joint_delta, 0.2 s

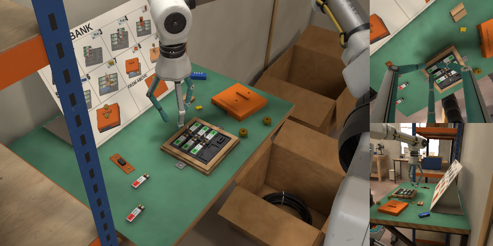R joints 124 48 -118 101 -73 80 27, 519 -192 930, -1 0 -100, -94 -34 1, 31, tips 0 -22 199, 19 11 199, -19 11 199. Torso joints 272. Camera 94 429 1582, 40 -63 -66, -85 -53 -1

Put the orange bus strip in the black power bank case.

R479461522468504499387501t500501500i500500500m500500500
